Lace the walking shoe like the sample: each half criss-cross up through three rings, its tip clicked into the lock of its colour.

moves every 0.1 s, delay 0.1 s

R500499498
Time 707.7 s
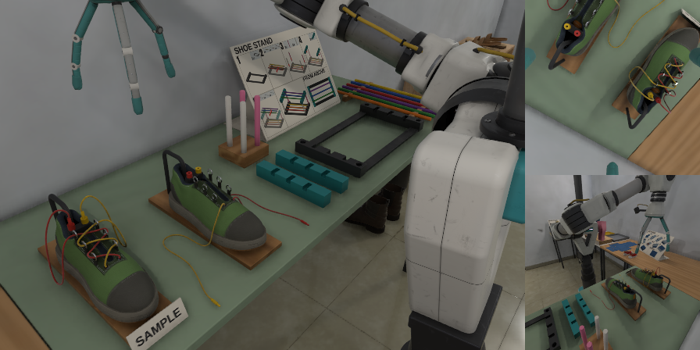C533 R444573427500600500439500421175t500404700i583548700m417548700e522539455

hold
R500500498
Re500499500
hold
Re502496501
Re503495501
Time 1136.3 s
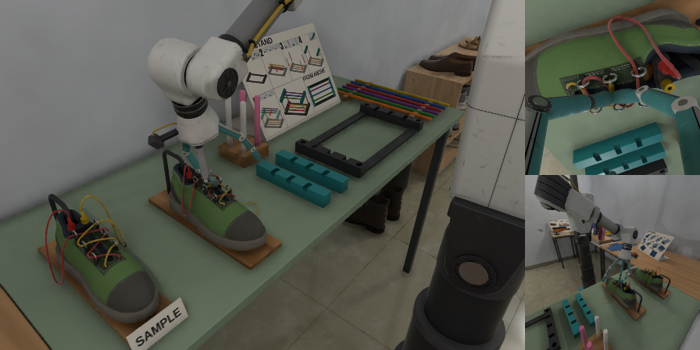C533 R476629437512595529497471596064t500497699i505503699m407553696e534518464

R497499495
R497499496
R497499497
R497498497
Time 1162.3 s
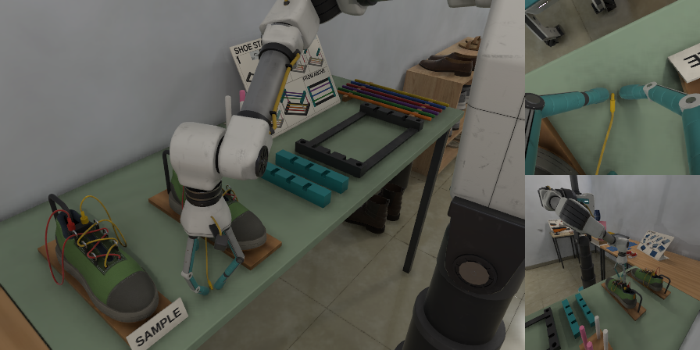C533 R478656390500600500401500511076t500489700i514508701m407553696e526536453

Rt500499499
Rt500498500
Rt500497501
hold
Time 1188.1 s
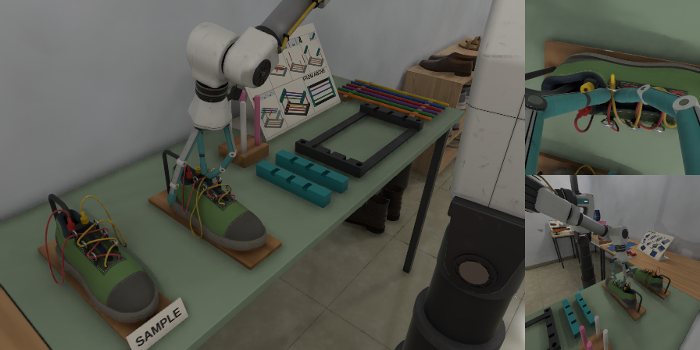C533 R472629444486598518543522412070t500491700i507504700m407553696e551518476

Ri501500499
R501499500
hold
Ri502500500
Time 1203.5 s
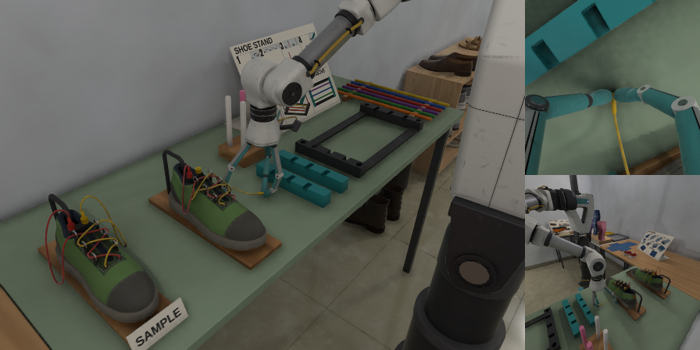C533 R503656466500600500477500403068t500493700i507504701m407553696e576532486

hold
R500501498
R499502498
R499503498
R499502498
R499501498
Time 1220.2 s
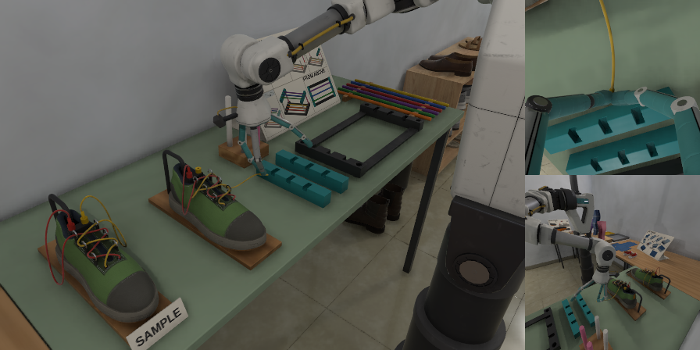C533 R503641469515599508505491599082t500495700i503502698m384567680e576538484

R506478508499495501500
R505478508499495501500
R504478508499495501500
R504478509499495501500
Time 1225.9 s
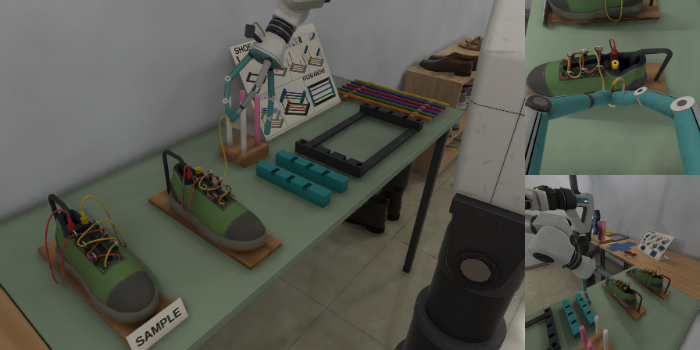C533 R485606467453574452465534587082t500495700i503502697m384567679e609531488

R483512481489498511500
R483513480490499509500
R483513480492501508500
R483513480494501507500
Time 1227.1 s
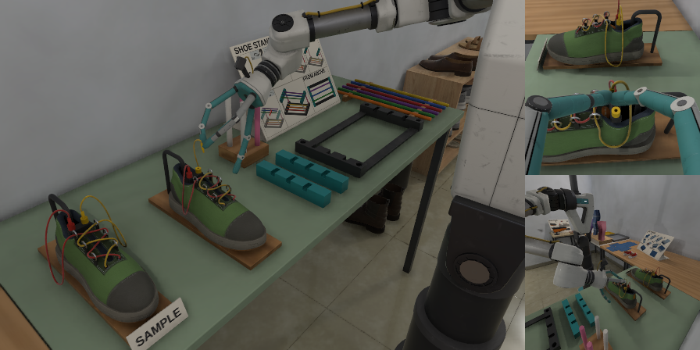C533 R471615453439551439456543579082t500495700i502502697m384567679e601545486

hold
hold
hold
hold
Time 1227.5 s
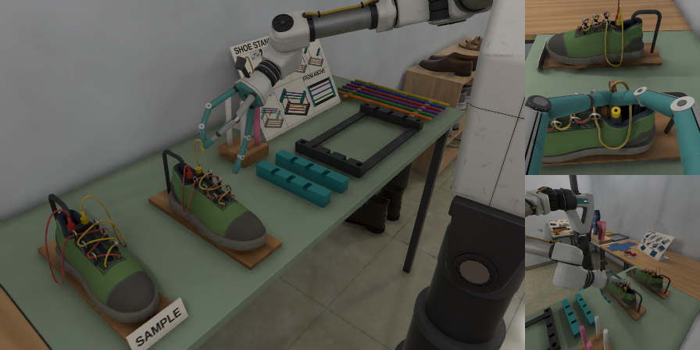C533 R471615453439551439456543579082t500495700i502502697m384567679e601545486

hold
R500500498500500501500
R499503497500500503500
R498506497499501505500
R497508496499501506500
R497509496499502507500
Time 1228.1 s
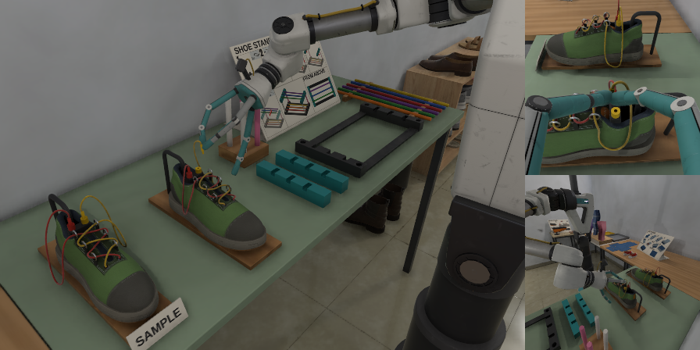C533 R471616453438549439455542579082t500495700i502502697m384567679e601547485

R497510496499502508500
R498510497499502508500
R498511497499502507500
R498510497
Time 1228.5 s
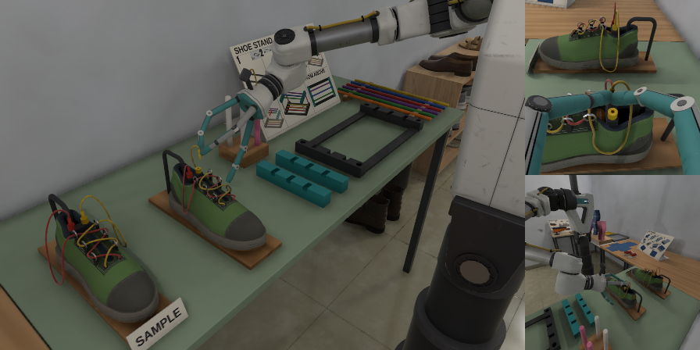C533 R470619452433542439453539579082t500495700i502502697m384567679e602552483

R498509496
R499507497
R499506498
hold
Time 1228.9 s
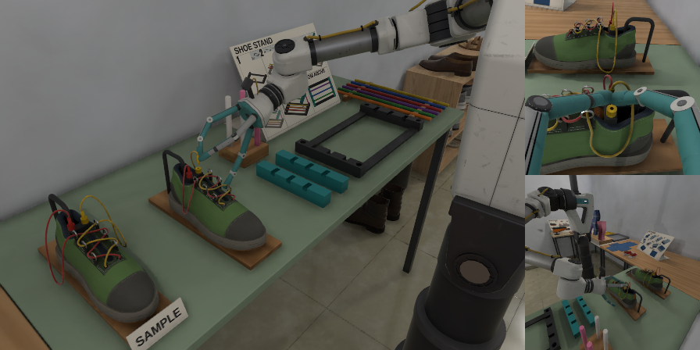C533 R469623452430539440453538580082t500495700i502502697m384567679e602556482

hold
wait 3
R500499499
R500500500
hold
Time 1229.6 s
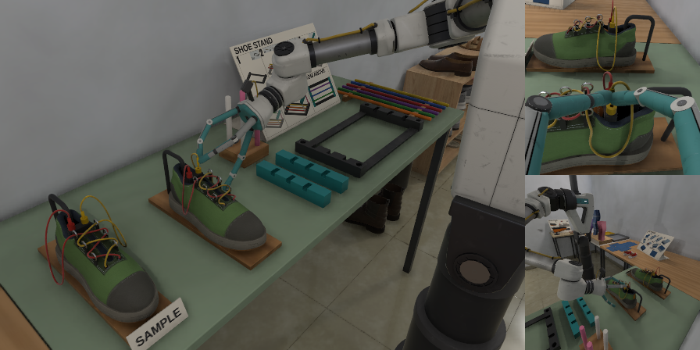C533 R469624452430539440453538580082t500495700i502502697m384567679e602556482

R500500499
R500500498
R500501498
hold
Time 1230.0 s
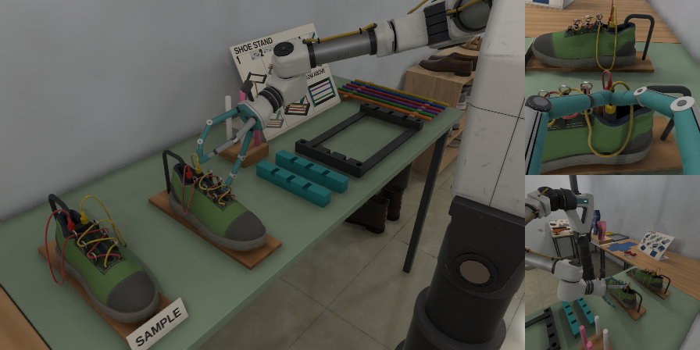C533 R468624452430539440453538580082t500495700i502502697m384567679e601557482

R500500499
R500500499
hold
hold
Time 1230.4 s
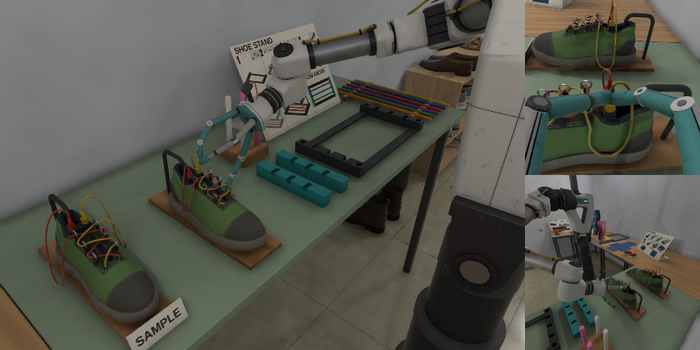C533 R468625452430539440453538580082t500495700i502502697m384567679e601557482

hold
R500500499
hold
R501501499
hold
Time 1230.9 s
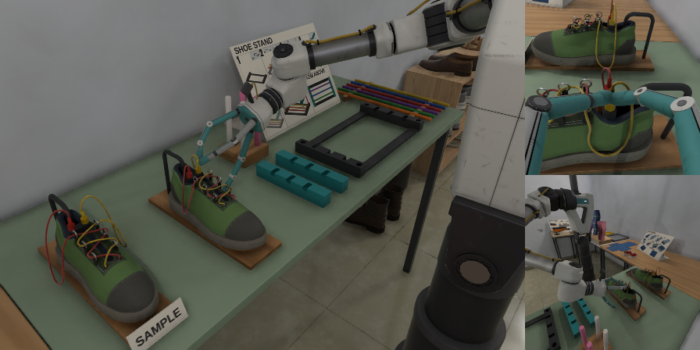C533 R468625452430539440453538580082t500495700i502502697m384567679e601557481

R501500498
hold
hold
Rt500496499i507504501
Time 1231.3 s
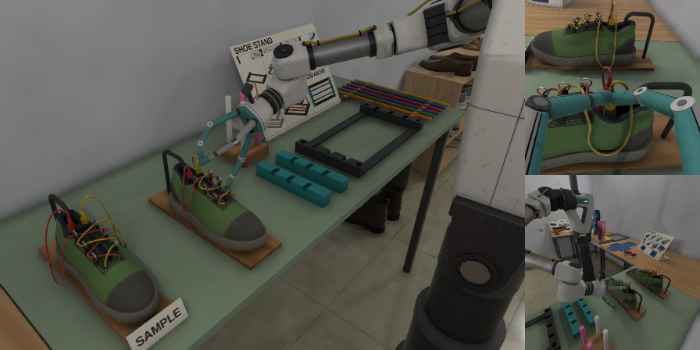C533 R469625452430539440453538580082t500495700i503502697m384567679e601558481

Ri506504501
Ri507504501
Rt500494500i507505501
Rt500494500i505503501
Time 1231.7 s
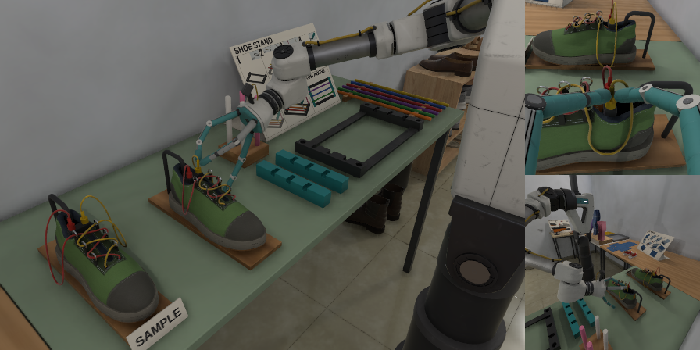C533 R469626452430539440453538580089t500491699i508505698m384567679e601558481

hold
hold
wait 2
R501496500
R502493501
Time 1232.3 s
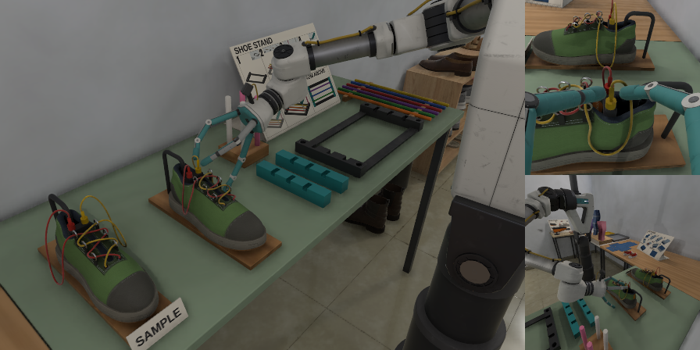C533 R469626452430539440453538580097t500485699i513508699m384567679e601558481

R502488501
R502485501
R502483501501499499500
R502483501502498498500
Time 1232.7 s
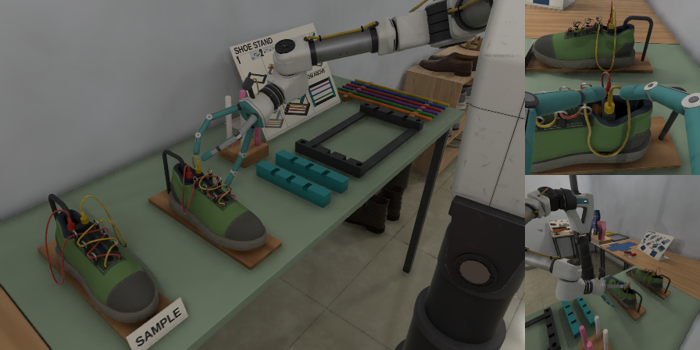C533 R469622453430539440453538580097t500485699i513508699m384567679e602556482

R499484499505497496500e495481507
R497485497509495493500
R495487497512494490500
R495487497513493489500
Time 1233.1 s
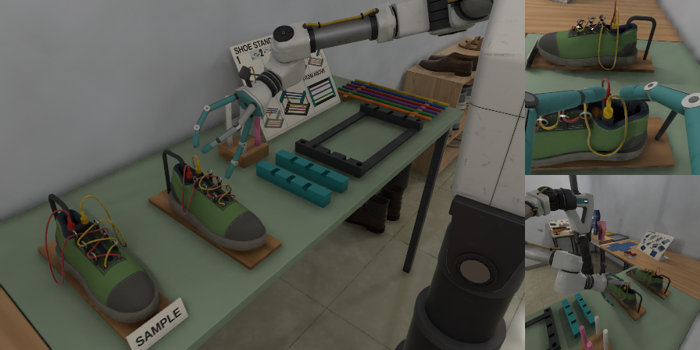C533 R469618453434545440452536580097t500485699i513508699m384567679e601550484

R496488497513493488500
R496488496513493489500
R496489496513493489500
R496489496513493489500
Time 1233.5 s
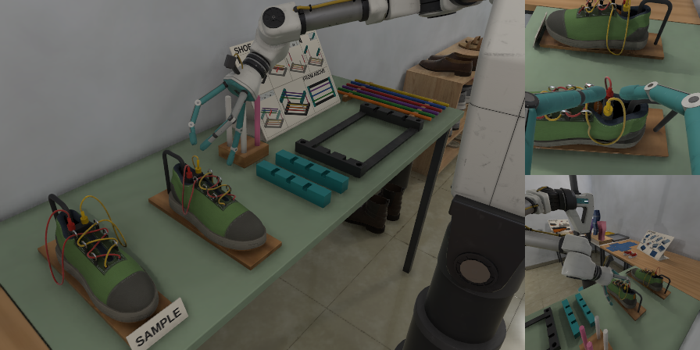C533 R469616453446562443450531581097t500485699i513508699m384567679e595541487

R496491496511494490500
R497492497509495492500
hold
R500497498503499498500
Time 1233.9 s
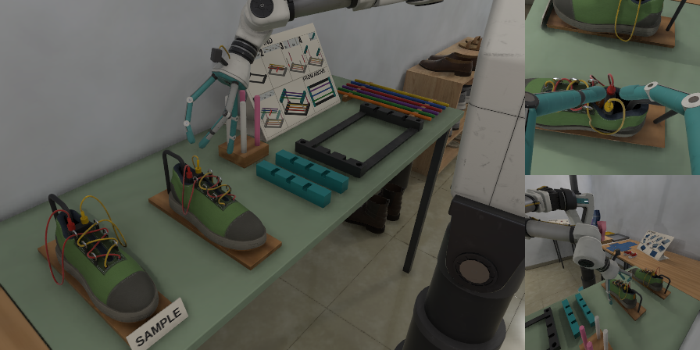C533 R468614452458574448447526581097t500485699i513508699m384567679e588535487

hold
hold
hold
Rt500497500i502501500m507496505
Rm509494507
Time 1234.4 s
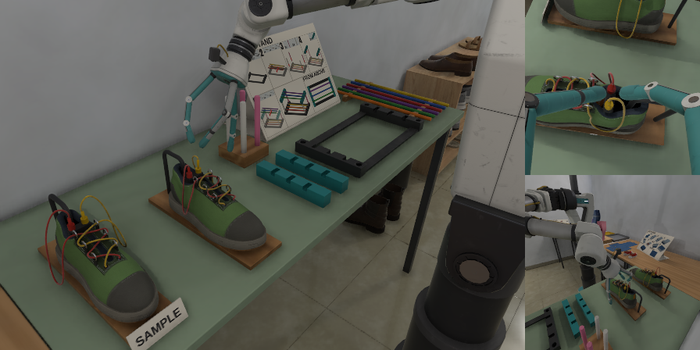C533 R468614452460576449447525581097t500485699i513508699m384567679e587535487

Rm509494507
Rm510494506
Rm510494506
Rm510494506
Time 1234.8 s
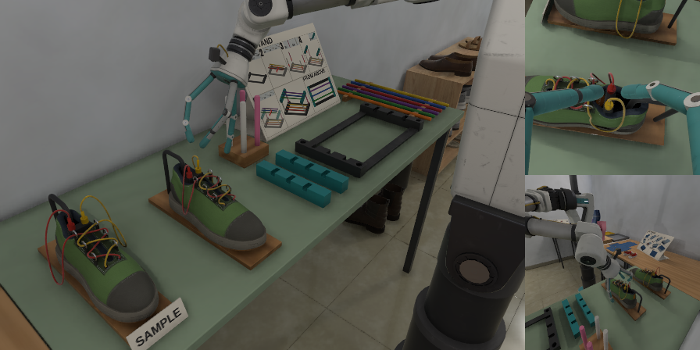C533 R468613452460576449447525581091t500482699i515509699m395560688e587535487

Rm510494505
Rm510494505
Rm510494505
Rm510494504
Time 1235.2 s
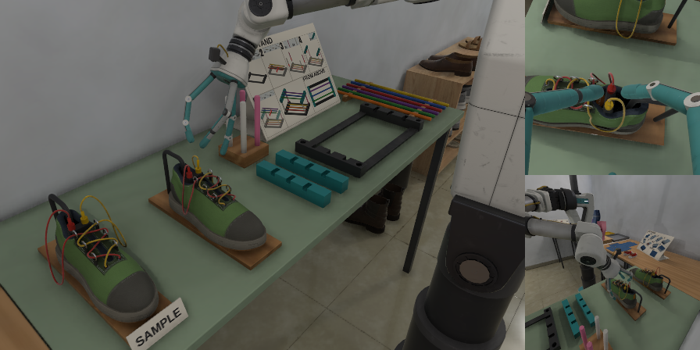C533 R468613452460576449447525581081t500482699i515509699m408553695e587535487

Rm511494504
Rm511494504
Rm511494503
Rm511494503
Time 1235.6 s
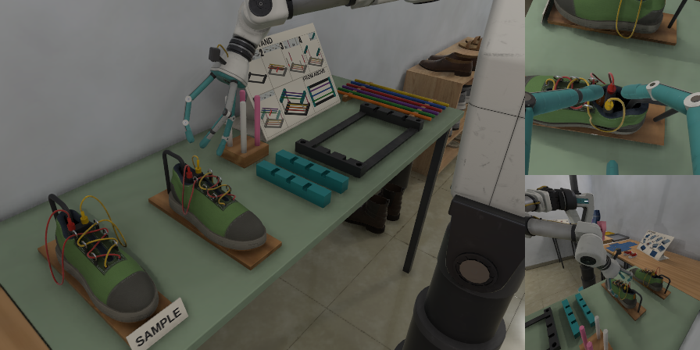C533 R468614452460576449447525581071t500482699i515509699m422545700e587535487

R500498498501499499500m511494502
R500498497504499497500m511494502
R499497496507498495500m511494502
R498497495510497493500m511494501
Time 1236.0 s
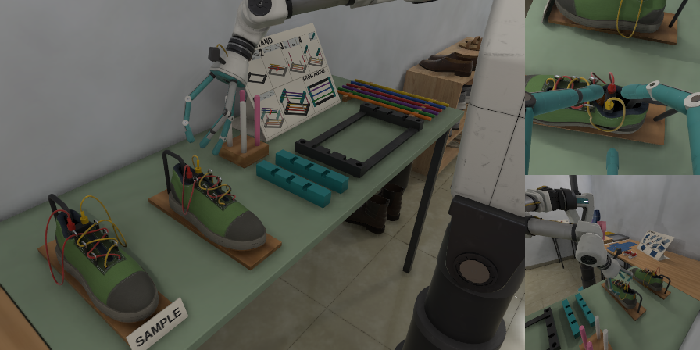C533 R468613452460577450446525581061t500482699i515509699m434538703e586534487

R496496495512496491500m511494501e477484498
R496497495514495490500m511494501
R495496494514495490500m511494500
R496496494514495490500m510493500
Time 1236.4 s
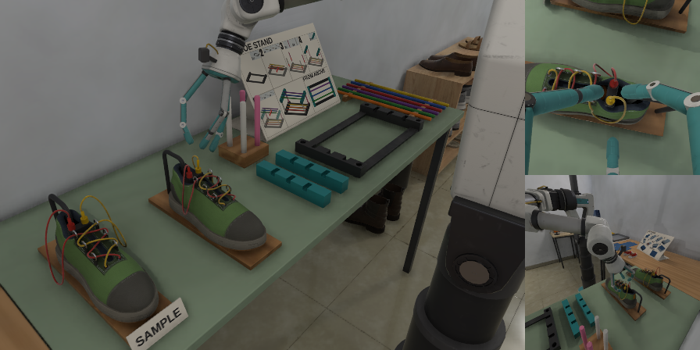C533 R468614452470586459445520581050t500482699i515509699m450530705e579529487

R496496494514496490500m510493500
R497497494515496490500m510494499
R497497493515496490500m511494499
R497498493515496490500m511494499
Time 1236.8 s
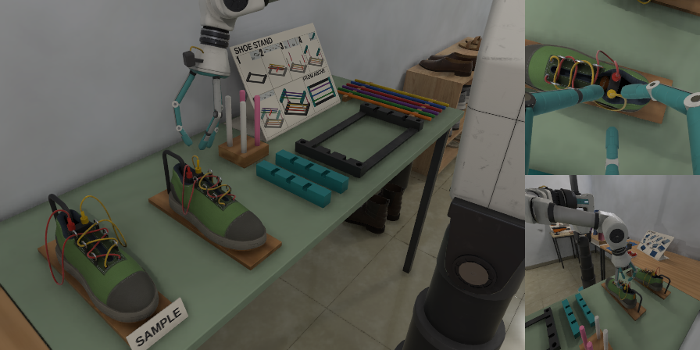C533 R467613451483594472443513581039t500482699i515509699m463521705e569524484

R496501493515496490500m510494498
R496505493516496491500m510494498e468489485
R497508493515496493500m509495498
R498507493513497495500m508496497
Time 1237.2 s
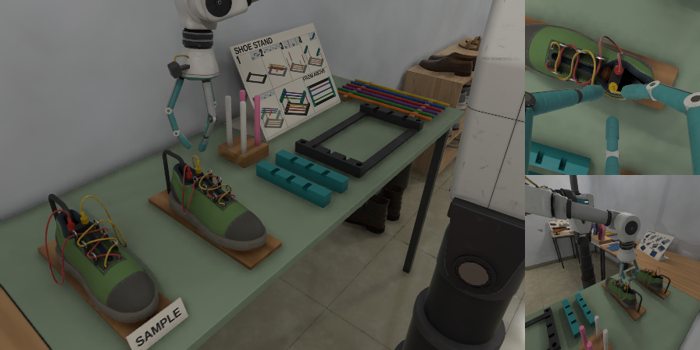C533 R467614450495599488440506580029t500482699i515509699m476514702e558521480

R499505495509498497500m506497498
hold
hold
hold
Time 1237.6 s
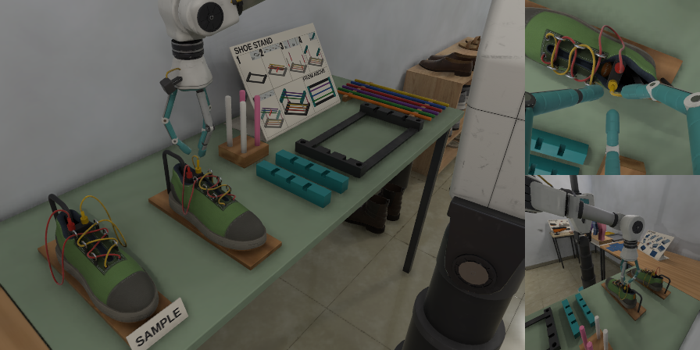C533 R466617450500600500438500578023t500482699i515509699m484509700e551519476

hold
R500501498
R500503498
R500506498500499500500
R500507498
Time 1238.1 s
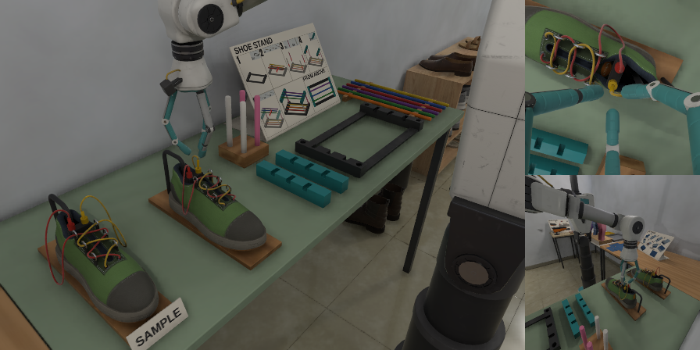C533 R466617450500600501438500578022t500482699i515509699m485509700e551519476

R500508497500498500500
R500508497
R501509498
R501509499500499500500
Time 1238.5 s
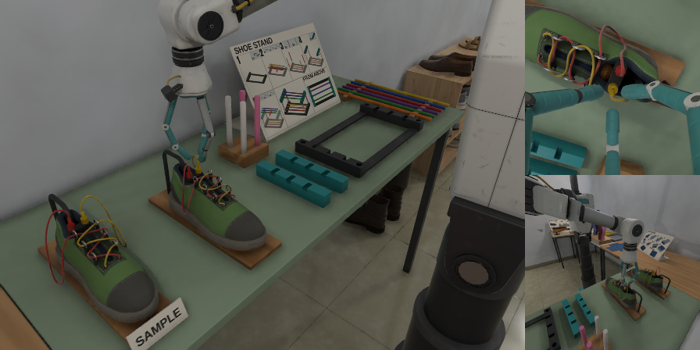C533 R466620449500600500436500577022t500482699i515509699m485509700e551521476

R501508499
R500505498500499500500
R500502498500499500500
hold
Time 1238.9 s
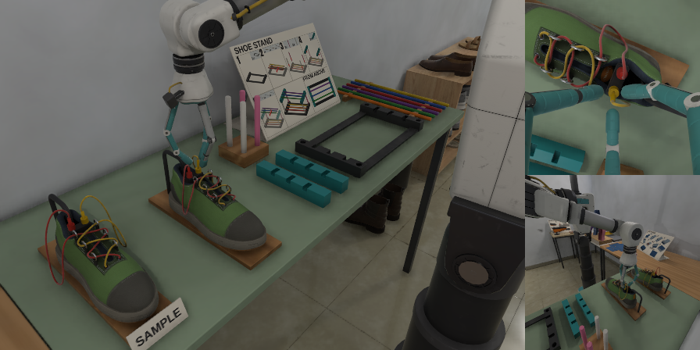C533 R467623449500600500436500577022t500482699i515509699m485509700e551523476

hold
hold
R500500499
R499500500
hold
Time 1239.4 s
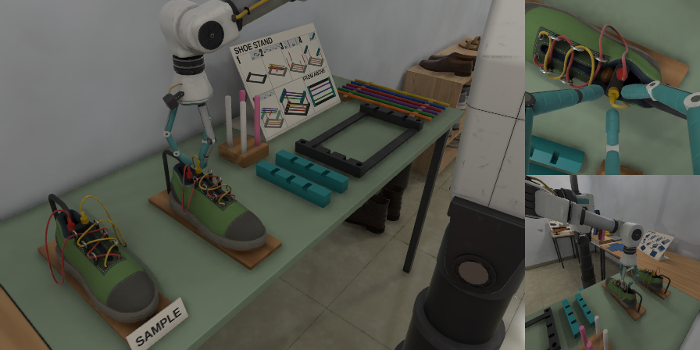C533 R466624449500600500435500576022t500482699i515509699m485509700e550523476

hold
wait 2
Rt500503501i496497501m505497500
hold
Rt500504501i496497501m505497500
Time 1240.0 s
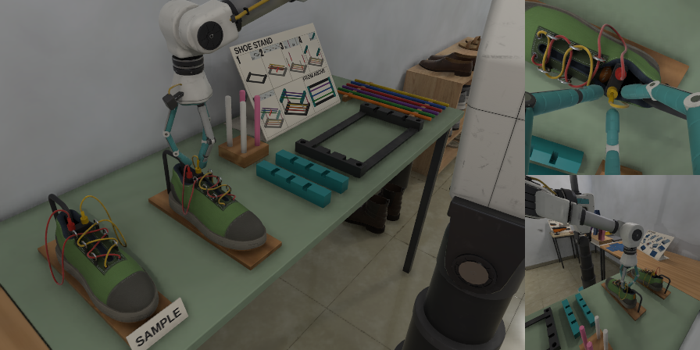C533 R466624450500600500435500576021t500483699i514509699m486508700e550523476

Rt500506500i494497500m506497500
Rt500506500i494497500m505497500
Rt500506499i496498499
Ri498499499
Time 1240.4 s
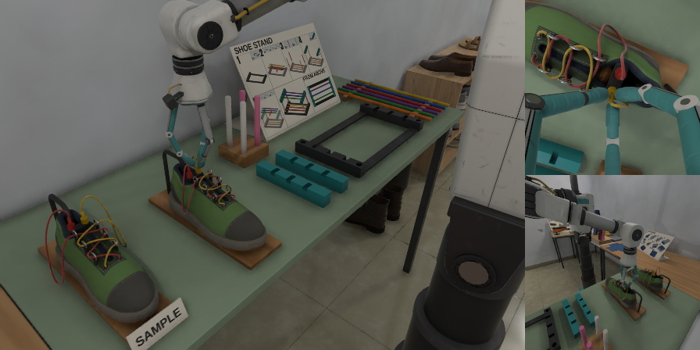C533 R466624450500600500435500576007t500489700i509505700m492505700e550523476

Rt500506499i498499499m502498499
Rt500507498i497498498m503497498
Rt500508498i496497499m504496498
Rt500508497i495495498m505495497
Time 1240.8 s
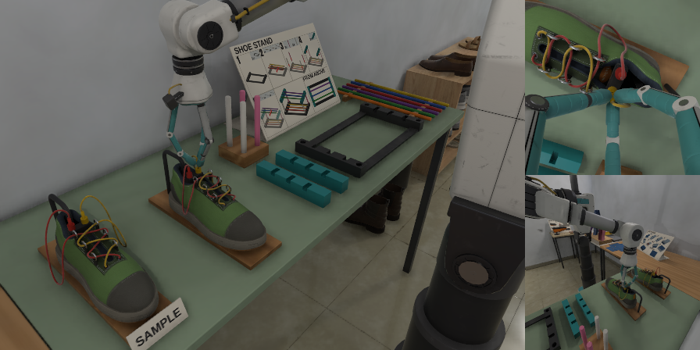C533 R466624450500600500435500576002t500493700i507505700m493504700e550523476

Rt500508497i494494498
Ri494492497m506494497
hold
Rt500499500i498497499m502499500
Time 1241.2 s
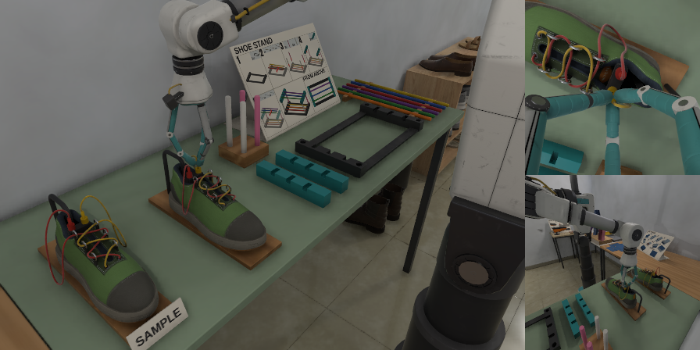C533 R466624450500600500435500576001t500494699i507505700m493504700e550523476

R502499499i497497498m503500500
Rt500499500i496496498m504500500
Rt500501499i495495497m505500499
Rt500503499i493495497m506500498
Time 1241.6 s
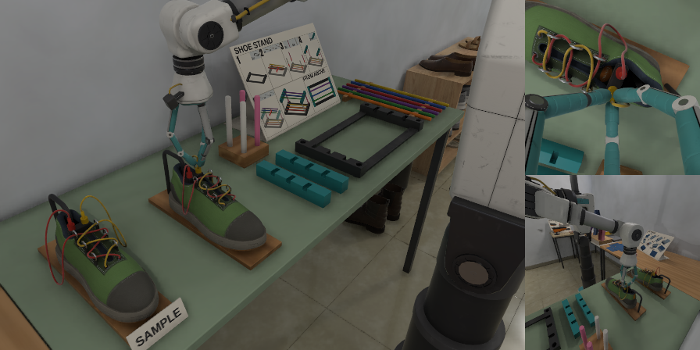C533 R466624450500600500435500576003t500492700i507504700m493503700e551523476

R500499498t500506499i492496497m506499498
hold
hold
Rt500506497i495498498m503495497
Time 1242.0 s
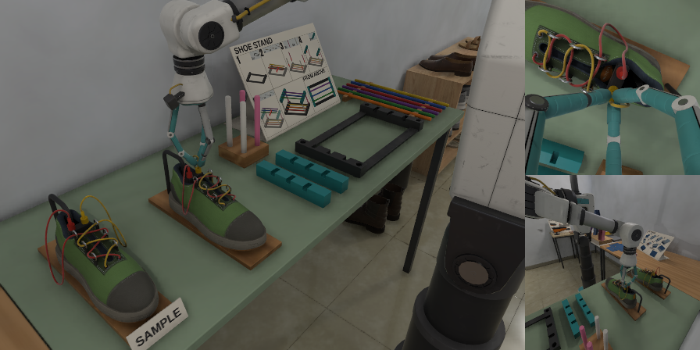C533 R467624450500600500435500576002t500492700i506503699m495505700e551523476

Rt500510496i492497497m503493496
Rt500513494i490495495m504491495
Rt500514493i488492493m507490494
Rt500516493i488489493m512489493
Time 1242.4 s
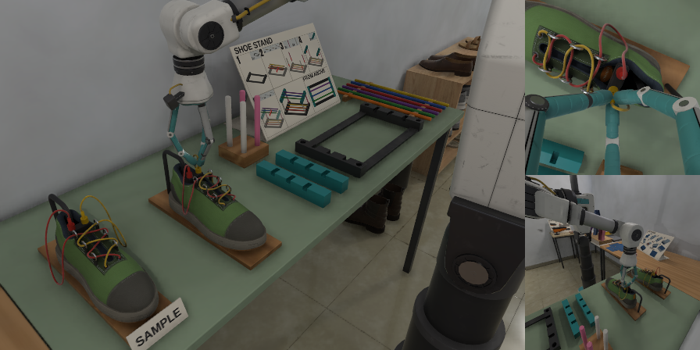C533 R467624450500600500435500576001t500494699i505505699m492504699e551523476

Rt500516494i488485493m516489493
hold
hold
hold
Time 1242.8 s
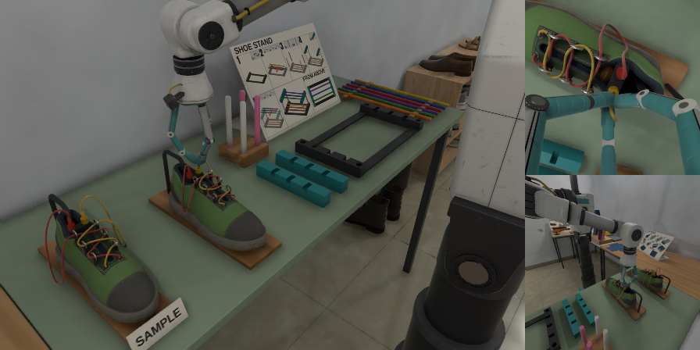C533 R467624450500600500435500576000t500497697i501505697m489500699e551523476

Rt500497501i505497501m505505500
Rt500497502m504505501
Ri504497501m504505500
hold
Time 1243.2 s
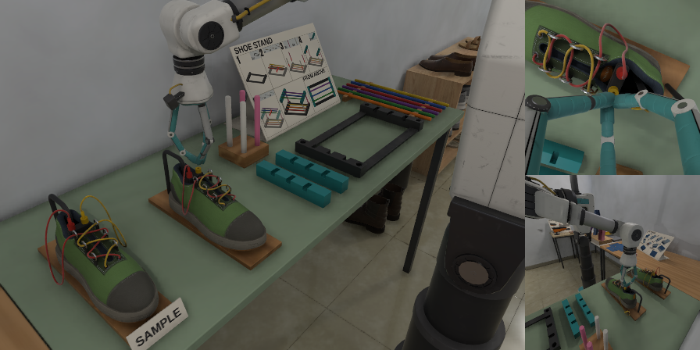C533 R467624450500600500435500576000t500497698i501504697m492498698e551523476

hold
hold
Ri500498500
hold
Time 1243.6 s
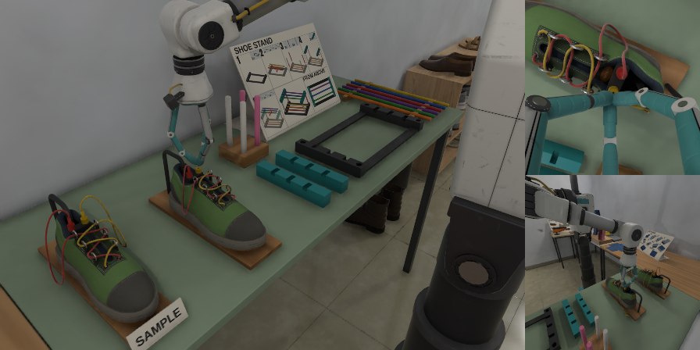C533 R467624450500600500435500576000t500496699i503504698m493501699e551523476

hold
hold
hold
hold
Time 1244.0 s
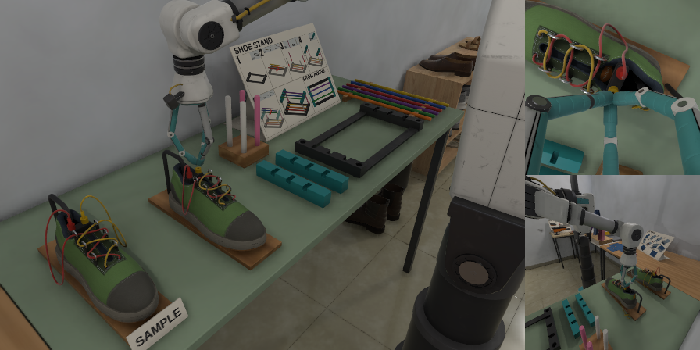C533 R467624450500600500435500576000t500496699i503504698m493502699e551523476

hold
hold
hold
hold
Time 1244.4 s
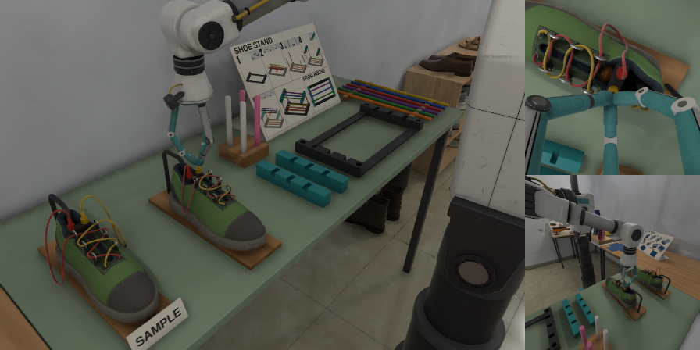C533 R467624450500600500435500576000t500496699i503504698m493502699e551523476

hold
hold
hold
hold
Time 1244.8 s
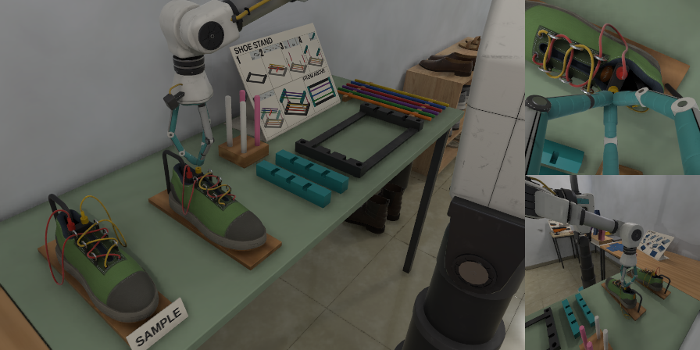C533 R467624450500600500435500576000t500496699i503504698m493502699e551523476

hold
hold
hold
hold
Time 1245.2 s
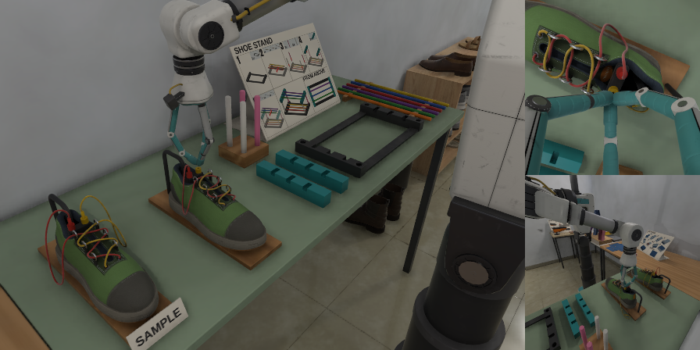C533 R467624450500600500435500576000t500496699i503504698m493502699e551523476

hold
Rt500491500i508503501m494506500
Rt500490500i512505501m492507500
Rt500489501m492506501
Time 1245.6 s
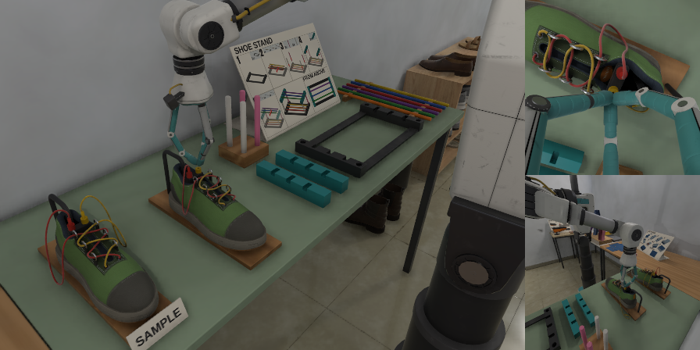C533 R467624450500600500435500576000t500495699i503504698m493502699e551523476

hold
Rt500497500
hold
hold
hold
